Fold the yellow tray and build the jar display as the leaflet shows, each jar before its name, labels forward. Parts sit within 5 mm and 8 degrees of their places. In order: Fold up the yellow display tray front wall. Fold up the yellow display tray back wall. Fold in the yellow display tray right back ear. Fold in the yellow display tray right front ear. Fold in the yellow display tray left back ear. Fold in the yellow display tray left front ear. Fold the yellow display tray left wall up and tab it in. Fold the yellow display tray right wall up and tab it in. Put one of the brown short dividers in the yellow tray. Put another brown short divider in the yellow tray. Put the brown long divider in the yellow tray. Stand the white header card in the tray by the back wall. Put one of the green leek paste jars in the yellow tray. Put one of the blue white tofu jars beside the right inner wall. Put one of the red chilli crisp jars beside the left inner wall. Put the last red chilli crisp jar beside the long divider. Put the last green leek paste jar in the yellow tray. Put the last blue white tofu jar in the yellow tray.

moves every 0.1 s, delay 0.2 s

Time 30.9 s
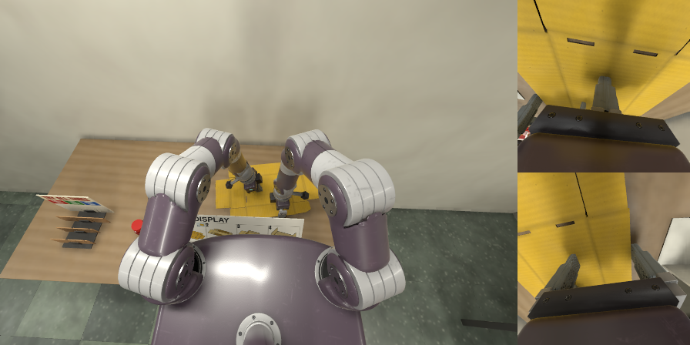C559 R526725339500600505509506401094e531599321 L505726359534594504492498600000e477608331

R498491509
R498491510
R498490511
R497490511
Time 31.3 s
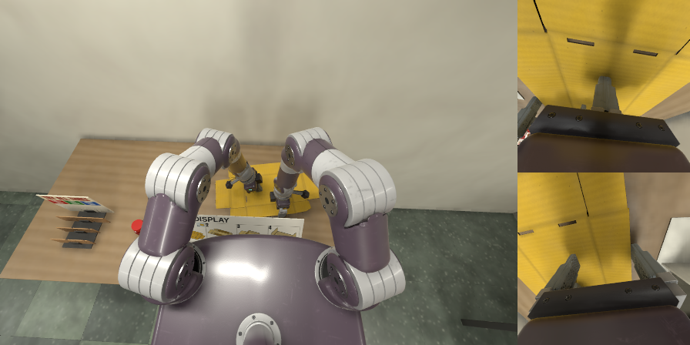C559 R526722340500600506509506401094e531597322 L505726359534594504492498600000e477608331

R497491512 L500512495
R497492512
R497492512
R497493512
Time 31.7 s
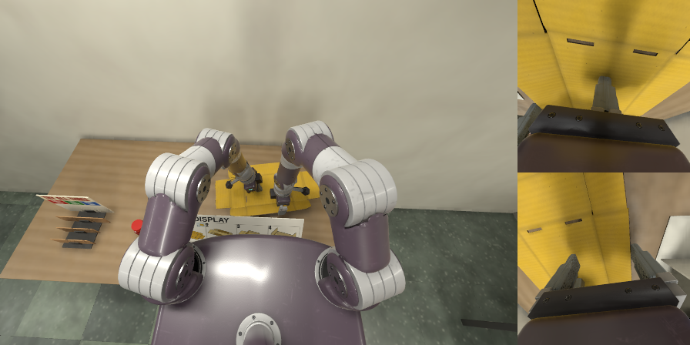C559 R526719342500600505510505401094e531593324 L505726359534594504492498600000e477608331

R497494511
R497496510
hold
hold
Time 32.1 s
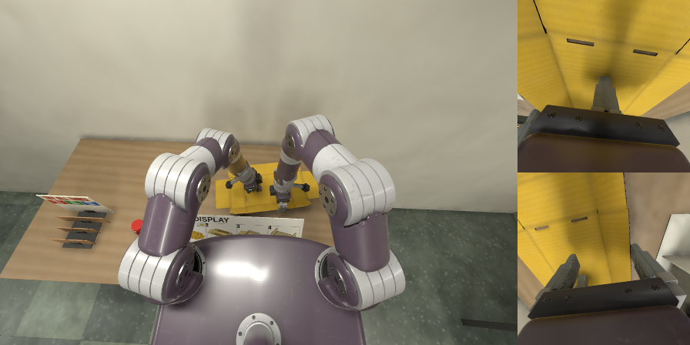C559 R526716343500600505510505401094e531591325 L505726359534594504492498600000e477608331

R498499507
hold
hold
R498497509501499501500
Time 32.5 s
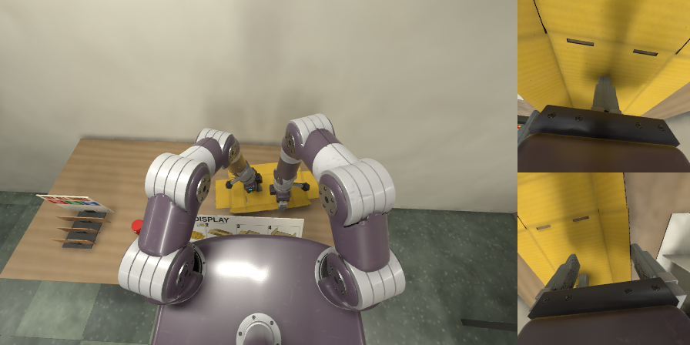C559 R526716344500600505509505401094e531591325 L505726359534594504492498600000e477608331

R499495512
R499494514
R498494516
R498496517
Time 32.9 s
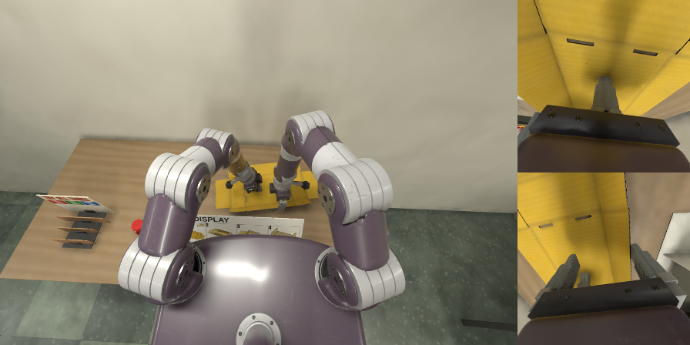C559 R526714345499600505510505401094e531589327 L505726359534594504492498600000e477608331

R499499517
R498502517
R498504517
R499505515
